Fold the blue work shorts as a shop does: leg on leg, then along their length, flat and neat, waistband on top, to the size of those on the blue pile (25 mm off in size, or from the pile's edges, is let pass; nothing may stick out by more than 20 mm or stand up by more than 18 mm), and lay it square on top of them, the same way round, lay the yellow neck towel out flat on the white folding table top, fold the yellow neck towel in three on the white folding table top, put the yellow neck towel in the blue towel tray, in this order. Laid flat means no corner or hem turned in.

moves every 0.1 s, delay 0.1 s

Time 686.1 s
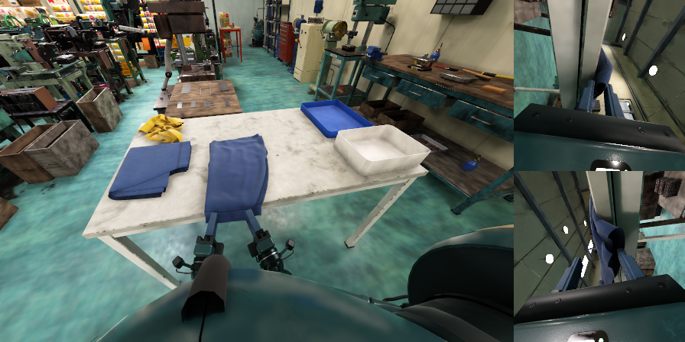C544 R493628329454481587496598520068e583612256 L465625329505484599505401483015e412610225 E488544

R500509501501500501509 L500501498499500499496
R500508501 L500501498
R500506501501500500500 L500500499499500500497
R499503504
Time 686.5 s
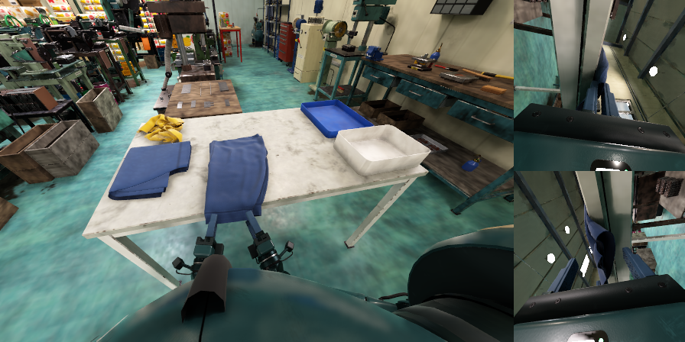C544 R493631330454479587495598521082e582612257 L465626328505485599504401484006e412610224 E488544

R498501508 L500500500499500500500
R497499512
R496498515
R497499515 L500501499499500500490
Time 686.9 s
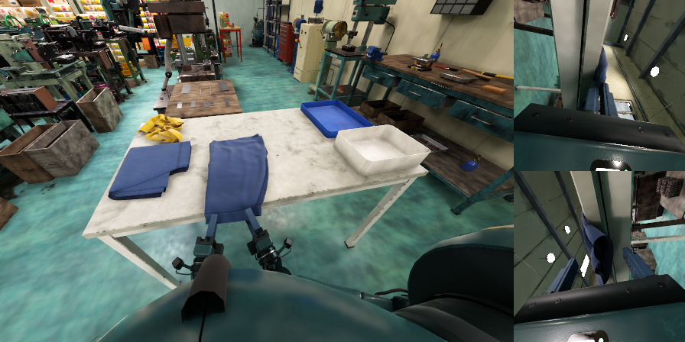C544 R492632333454479586496598522082e581612259 L465626328505486599504401486006e412610224 E488544

R498499513
R499500507
hold
hold
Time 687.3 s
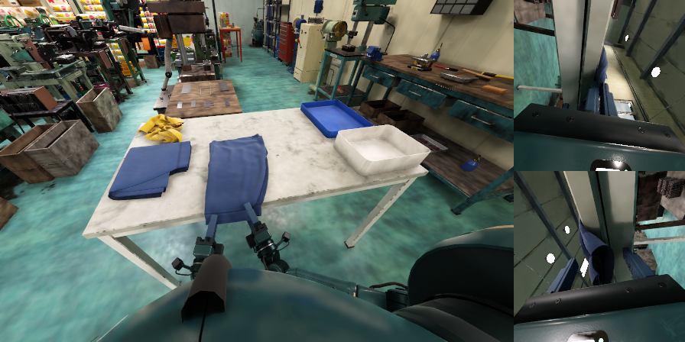C544 R491631338454479586496598522082e579612262 L465626328505487599504401486005e412610223 E488544

R500500500
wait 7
R500497499500500500497
R499495499500500500504
R500493499
R500492498500500500493
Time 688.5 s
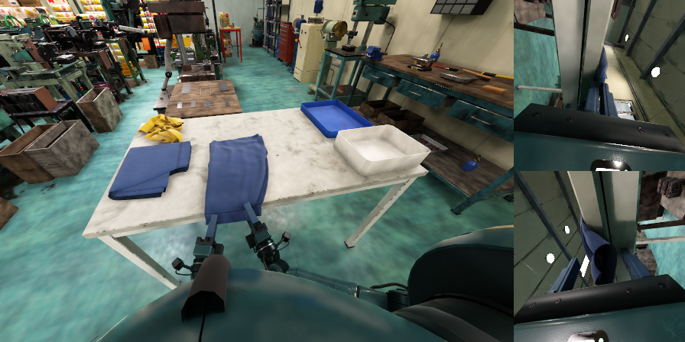C544 R491630337454479586496598521076e579612261 L465626328505487599504401486005e412610223 E488544

R500494497
R500496496499500500493
R500497496
R500497496499500500490
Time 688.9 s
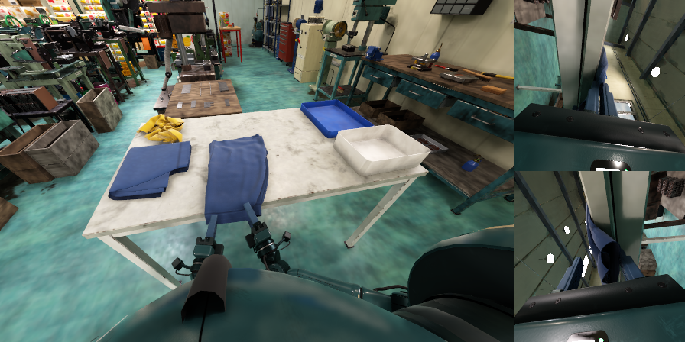C544 R491628336454480587496598521061e580612260 L465626328505487599504401486005e412610223 E488544

R501498497499500500500
R501498498499500500489
R501498499499500500500
R500498499499500500493
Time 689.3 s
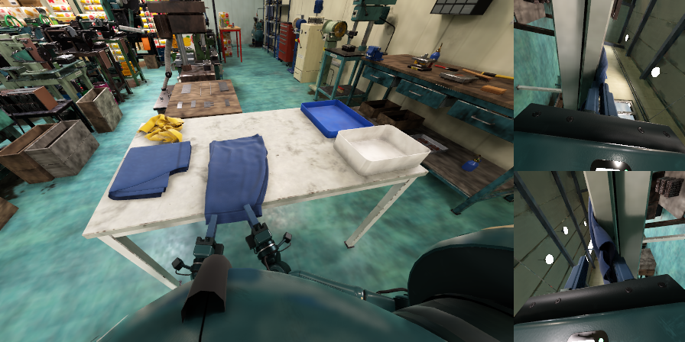C544 R491627335454481587496598519042e581612259 L465626328505487599504401486005e412610223 E488544

R500498499498500499500
R500498499498500499494
R501499499
R501500499
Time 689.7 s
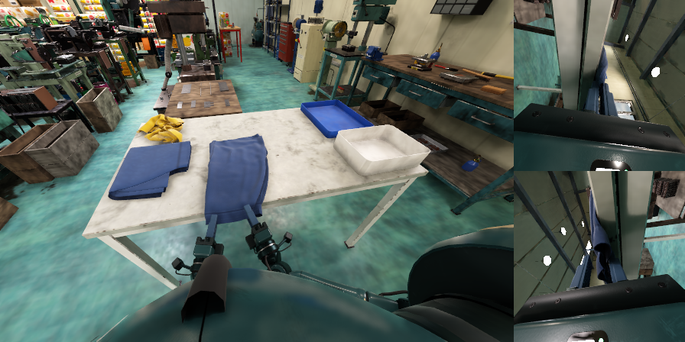C544 R491626335454484587497599517030e582612258 L465626328505487599504401486005e412610223 E488544

R500499499
hold
hold
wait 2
R500501500499500500490
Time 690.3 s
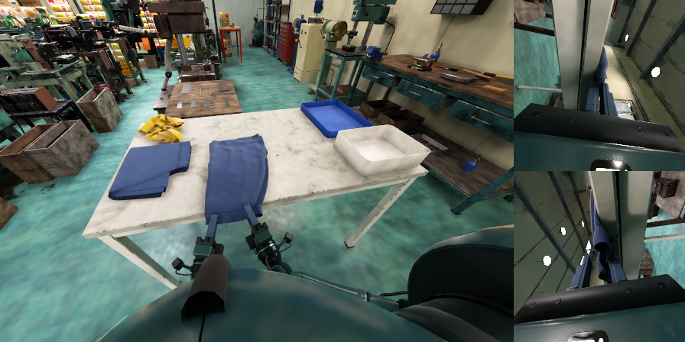C544 R492626334454484587497599517030e582612257 L465626328505487599504401486005e412610223 E488544

R500501499499500500481
R500501499499500500500
R501501499499500500489
R501501499498500500500
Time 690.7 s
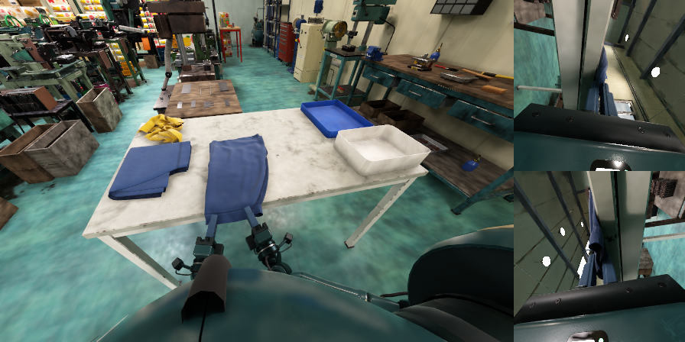C544 R492626334454485588497599516008e582612257 L465626328505487599504401486005e412610223 E488544

R500501499499500500497
R500501499499500500500
R500501499
R500501498499500499500
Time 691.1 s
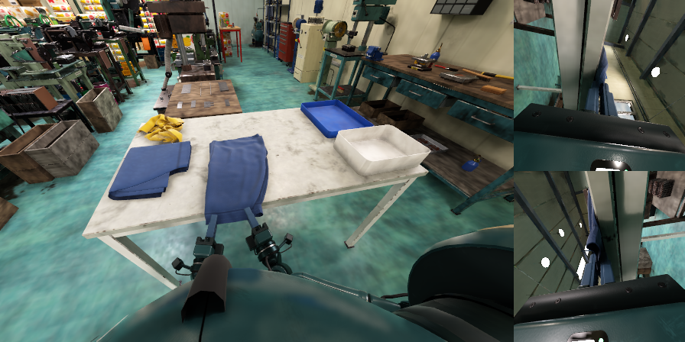C544 R492626334454486588497599514006e583612256 L465626328505487599504401486005e412610223 E488544

hold
hold
hold
R501495499495500499500 L501495499495499499500
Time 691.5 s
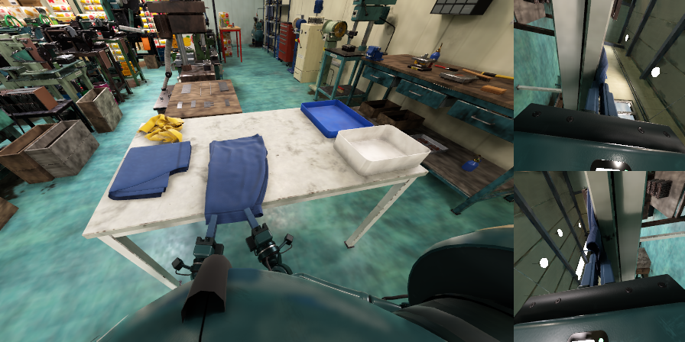C544 R492627333454487588498599513006e583612256 L465626328505487599504401486005e412610223 E488544

R502490497490500498500 L501491497490499498500
R502486495487499497500 L501488496487499497500
R502486495487499497500 L501487495488499497500
R502485495488499498500 L501485495488499497500
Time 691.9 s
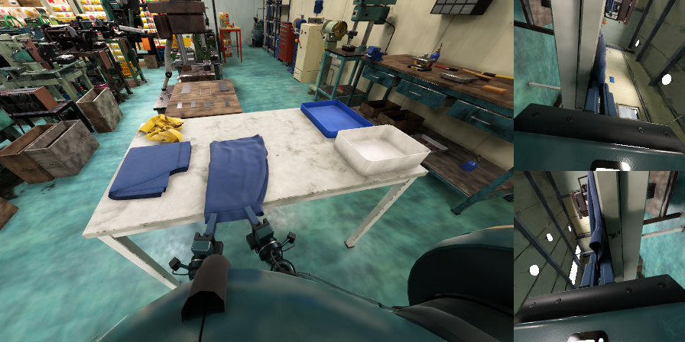C544 R492623332453501588501600499006e584612251 L466622327503500600501400500005e412610219 E488544

R502484495488499498500 L501484495488499497500
R502483497487499497500 L502484496487499497500
R501483497486499496500 L502483496486499497500e494498511
R501483496486499496500 L502481496486499497500
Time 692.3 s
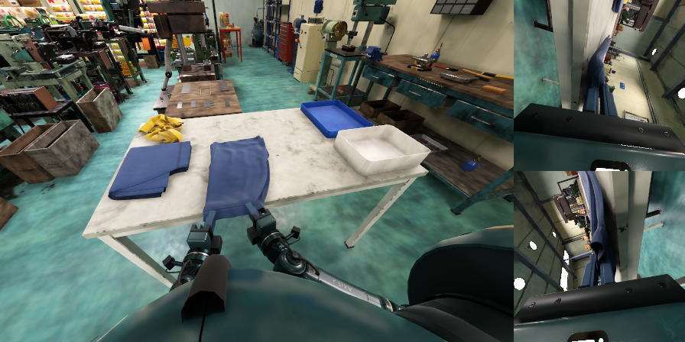C544 R493616330453519586505598481006e587611251 L466616325502518598496402518005e411610218 E488544

R502482495486499497500 L502480495486499496500
R502481495486499497500 L503480495486499496500
R502481496485499496500 L502480496485499496500
R502481497485499496500 L502480497485499497500
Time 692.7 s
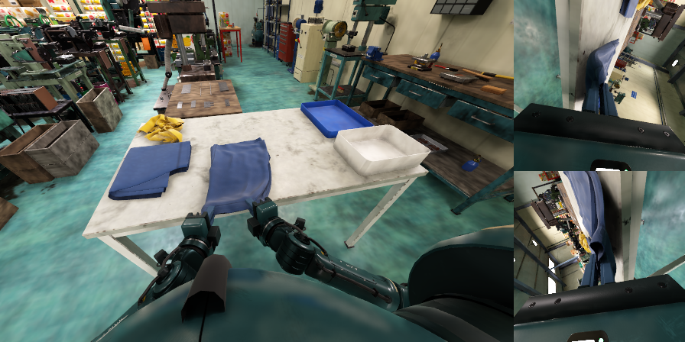C544 R494609329453535581509593464006e588609261 L467609323502535594491407535005e411610224 E488544

R501481498486499497500 L502481498486500497500
R501480498486499497500 L502481498486500496500
R501479498486500496500 L502481498486500496500
R501479498486500496500 L503479498486500497500
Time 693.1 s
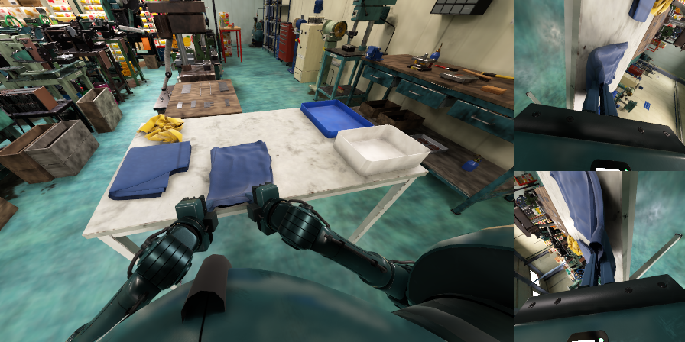C544 R495601328454554571514583446006e583608272 L468601322504553585487416553005e415611235 E488544

R501480498487500497500 L502479499487499497500
R502480498487500497500 L502479499487499496500
R502480498487500496500 L502480498487500496500
R501483498488500496500 L502483498488500497500e516489533
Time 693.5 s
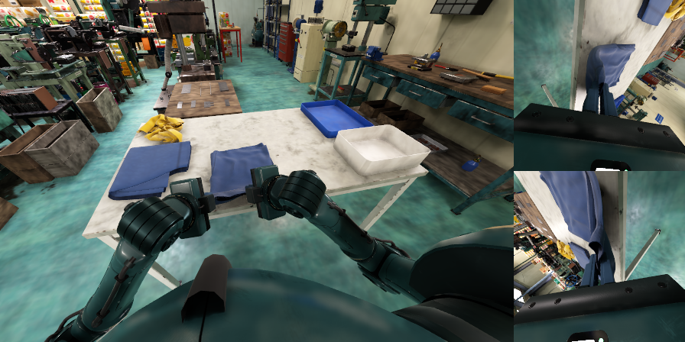C544 R495591327457570558519569430006e573606283 L469591321508570571482431570005e423609250 E488544

R501486498490500497500 L504485500491501498500e492478536
R501487498491500498500e486488520 L504487500492501498500e452454544
R500485499491500498500e499475532 L499487499490500498500e449448542
R499482500490500497500e511460544 L496484499488499497500e466451534
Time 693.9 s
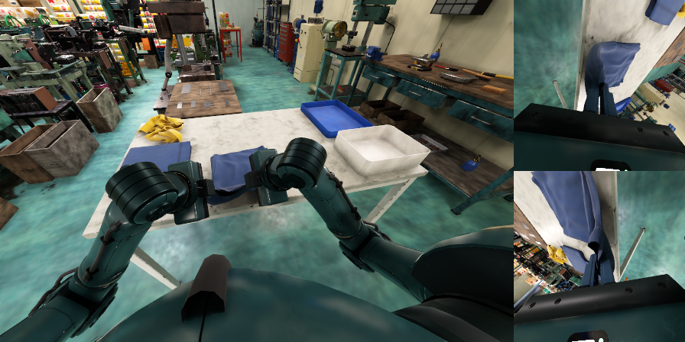C544 R496586326460578548521559422006e563602293 L471586321510577563481439577005e419599266 E488544

R500480500489500497500e514452545 L499481499487500496500e481458528
R501478500488501497500e511453537 L500480499488500497500e485460524
R501480500487500497500e506460528 L499482499488500497500e489466518
R501483500488500497500e504467520 L500484500488500497500e493472514
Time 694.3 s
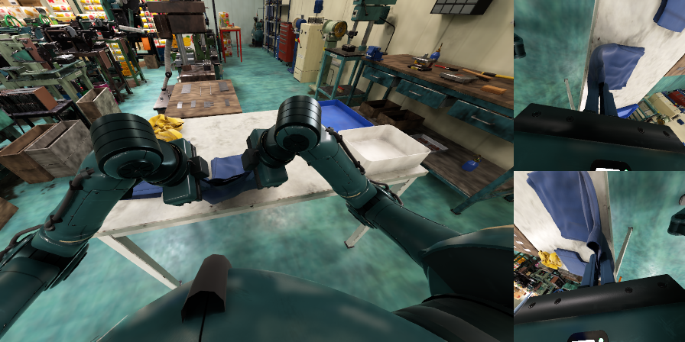C544 R495578326464586536523545414006e568585309 L470578320513586549478454586005e408581278 E488544

R501489500491500498500 L500489500491500497500
hold
hold
L500500500
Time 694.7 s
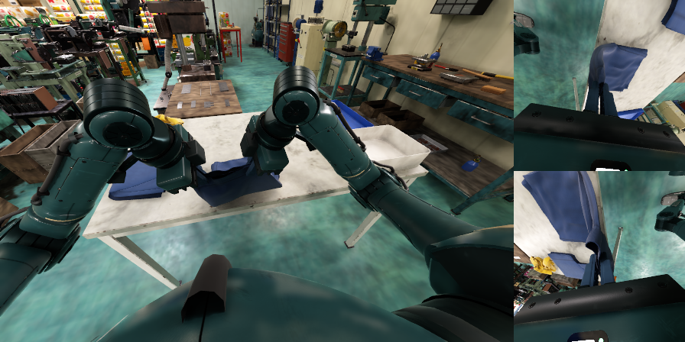C544 R496573326467591525524534409006e568576315 L469574320516591538477466591005e407573282 E488544

hold
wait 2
Le489488500
Re503497501 Le479473500
Le474465499
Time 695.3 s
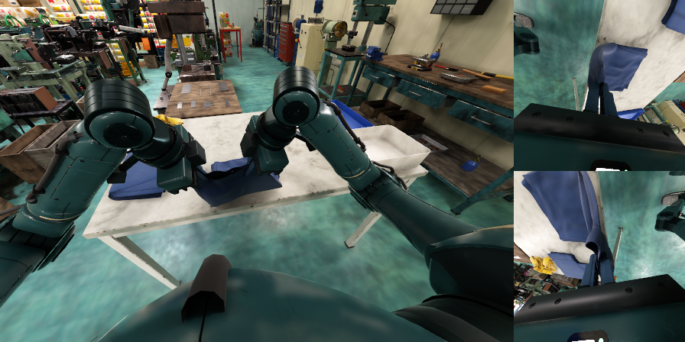C544 R496573326467591525524534409006e568576315 L470574320516591539477466591005e405572282 E488544

Le476463497
Le479462496
Le482461495
Le485461495
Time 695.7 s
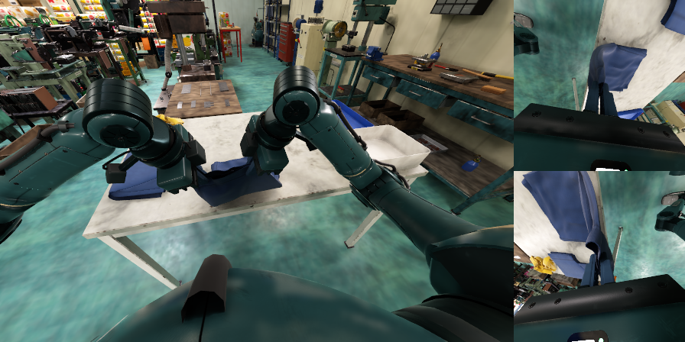C544 R496573326467591525524534409006e569575315 L470574320516591539477465591005e396557281 E488544

Le487460494
Re500501500 Le490460494
Le493461493
Le496462493
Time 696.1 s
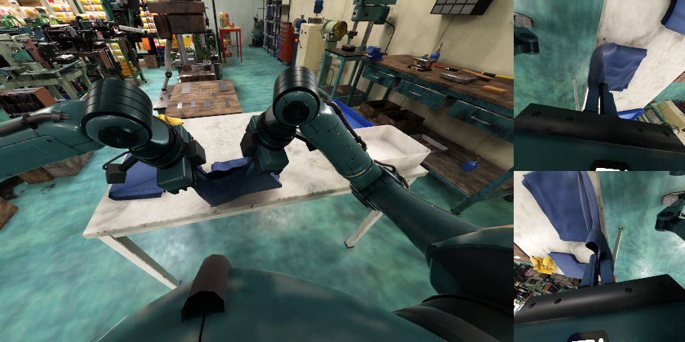C544 R496573326467591525524534409006e569575315 L470574320516591539477465591005e390540279 E488544

Le498464493
hold
hold
hold
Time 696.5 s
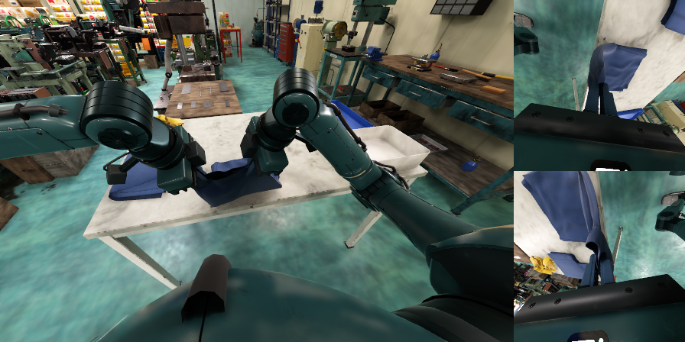C544 R496574326467591525524534409006e569576315 L469574320516591539477466591005e389528277 E488544

hold
Re503497503
Re514484506 Le500497499
Re523471508
Re526464508
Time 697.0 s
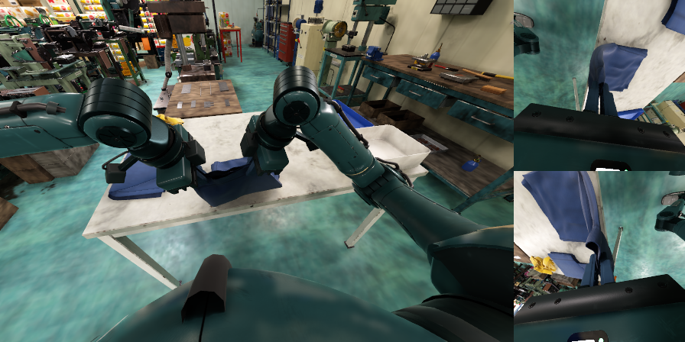C544 R496573326467591525524534409006e571572316 L469574320516591538477466591005e389527276 E488544

Re525462506
Re522462504
Re520461502
Re517461501
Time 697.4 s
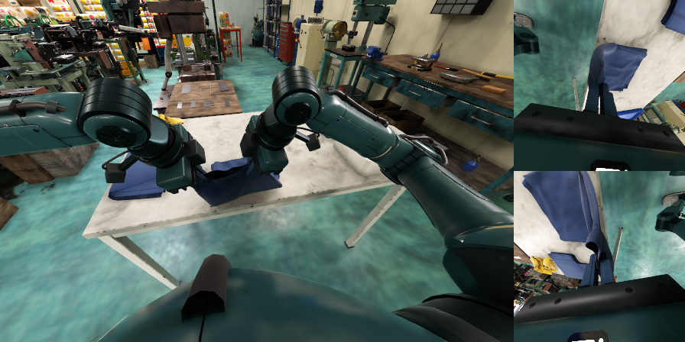C544 R496573326467591525524534409006e581557319 L469574320516591539477466591005e389526276 E488544

Re514461499
Re511462498
Re510462496
Re508463495
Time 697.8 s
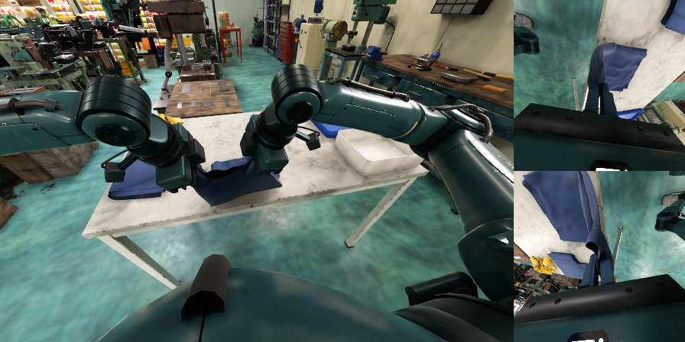C544 R496573326467591525524534409006e587541319 L469573320516591539477466591005e389526276 E488544

Re506466494
hold
hold
hold
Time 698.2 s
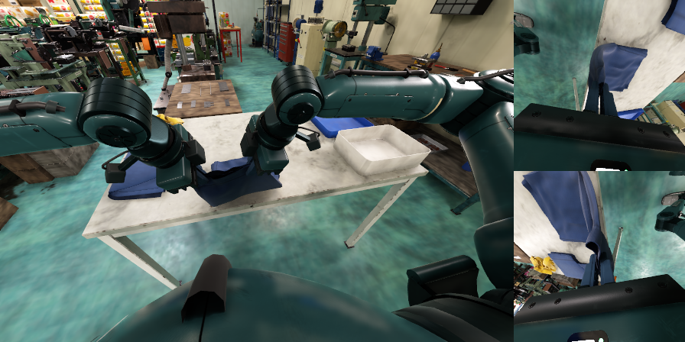C544 R496573326467591525524534409006e589528317 L469573320516591538477466591005e389526276 E488544

hold
hold
hold
R501494496497500499500 L501495496497500499500
R501489492495500499500 L502489492495500499500
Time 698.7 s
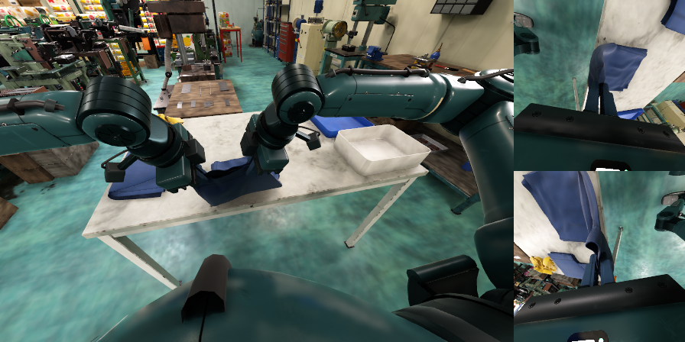C544 R496573326467591525524534409006e589528317 L469573320516591539477466591005e389526276 E488544

R501485490494500499500 L502485490494500499500
R502486491495500498500 L502486491495500499500
R501491494496499499500 L501491494496500499500
hold
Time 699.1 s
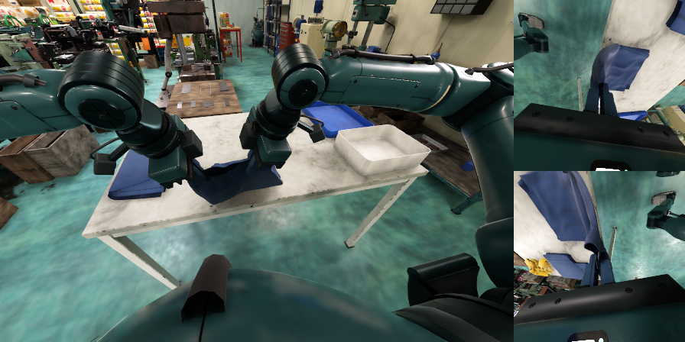C544 R496568323468593518525527407006e588526317 L470568316518593532476473593005e389524276 E488544

R500499500499500500490
Re501496499 L500500500
hold
hold
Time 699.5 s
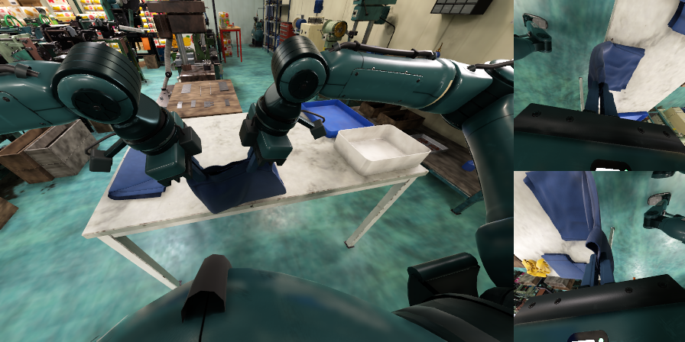C544 R496567322469594516525525406005e588525317 L470567316518594530476474594005e389524276 E488544

hold
hold
R499501508498500499500 L498501509498500499500
R497502517496500499500 L496502518495500499500
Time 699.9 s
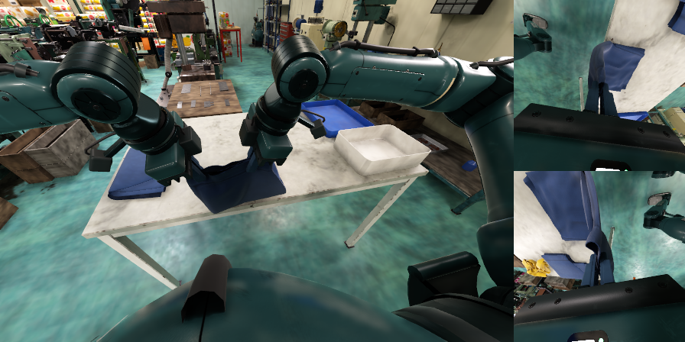C544 R496567322469594516525525407005e588525316 L470567316518594530476474594005e389523276 E488544

R495503523494500499500 L495503524494500498500
R494503525494500499500 L495504525494500498500
R493503526494500498500 L495503526495500498500e506502507
R494504527494500498500 L494502527495500499500
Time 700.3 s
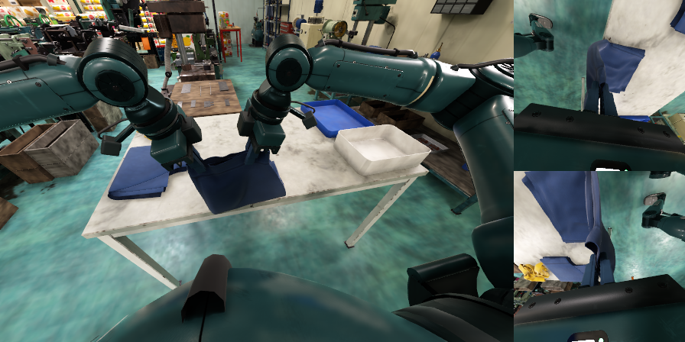C544 R495568330470595510526518405005e585527318 L468568324520595523475482595005e391526278 E488544

R495504528495500498500 L494503528495500499500
R495504528495500499500 L494504529494500499500
R495504529494500499500 L494504530494500498500
R495505529494501498500 L494506530494500498500
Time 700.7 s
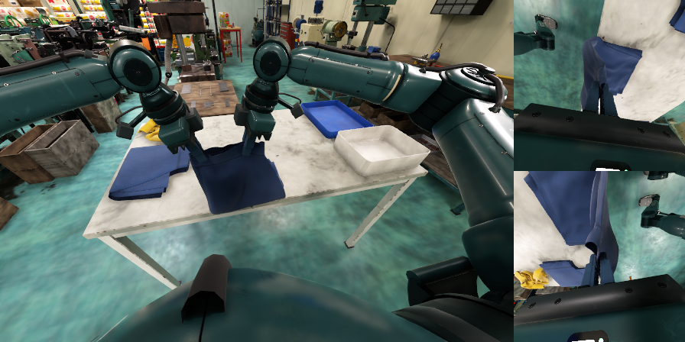C544 R493570341473596503526510404005e579529321 L466571335522596516475489596005e395528282 E488544

R495506530494501498500 L494508530494500498500
R495508531494500498500 L494509530494500499500
R495510531494500499500 L495509530494499499500
R495509529494500499500 L495509529494499499500
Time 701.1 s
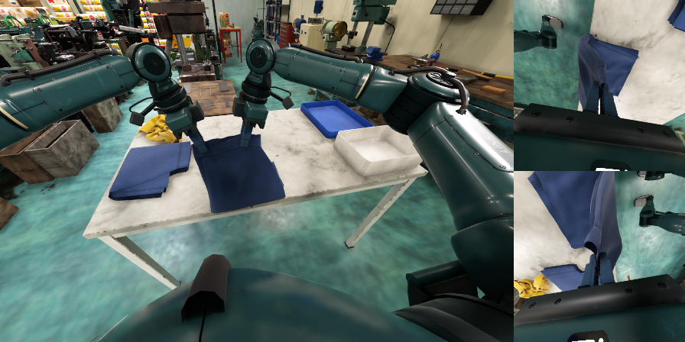C544 R490573355475597492526499403005e569531324 L463574349525597506476500597005e402531288 E488544

R495508526494500498500 L495508526494500498500
R495506523495500498500 L495507522495500498500
R497504513497500499500 L497504512497500499500
hold
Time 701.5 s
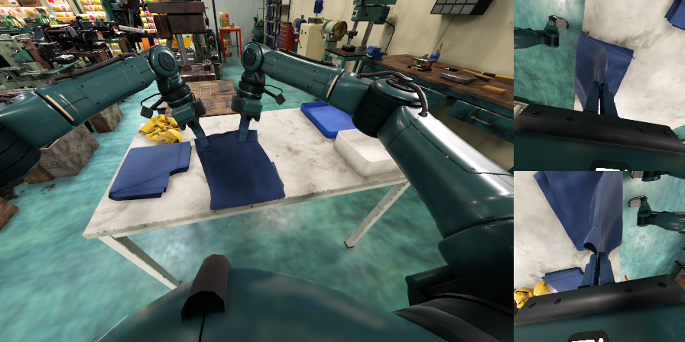C544 R488576366477596484526490404005e556534325 L461577359527596497476510596005e413534294 E488544

L501500500
L500500500
R500500501
hold
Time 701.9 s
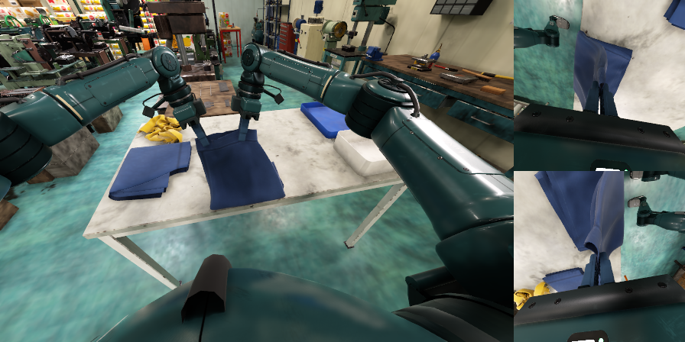C544 R488577367477596483526489404005e554534325 L461578361528596497476510596005e414534295 E488544

hold
hold
hold
hold
